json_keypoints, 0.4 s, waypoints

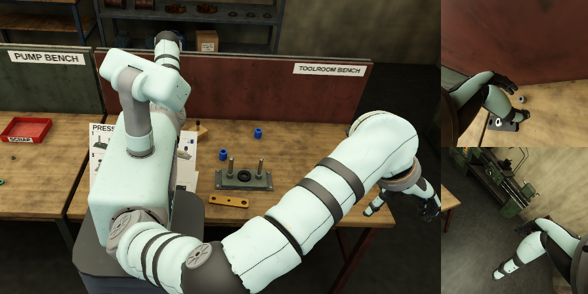R 507 -240 616, 0 0 -100, 100 0 0, 81, tips 13 -10 103, 18 89 104, 3 90 105. L -102 737 125, 1 0 -100, 67 -75 1, 46, tips 13 -10 104, 18 -69 105, 4 -69 106. Base. Camera 176 -603 1083, 3 74 -67, 100 0 4
{"right": {"points": [506.5, -240.3, 735.8, 456.4, -240.2, 615.7, 557.0, -240.1, 615.9], "thumb": [12.6, -10.3, 103.3], "index": [17.8, 89.0, 104.3], "middle": [3.4, 89.6, 105.3]}, "left": {"points": [-102.7, 737.9, 245.5, -79.9, 712.7, 125.7, -124.0, 762.0, 125.2], "thumb": [12.8, -9.9, 104.2], "index": [17.6, -68.6, 105.4], "middle": [3.6, -68.9, 105.8]}, "base": [0.0, 0.0, 0.000]}

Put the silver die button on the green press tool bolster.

{"right": {"points": [506.3, -240.3, 736.1, 456.2, -240.2, 616.0, 556.8, -240.1, 616.1]}, "left": {"points": [-173.8, 760.5, 184.8, -147.8, 739.9, 64.9, -199.9, 780.7, 64.8], "thumb": [13.0, -10.0, 104.1], "index": [17.6, -69.0, 105.2]}}
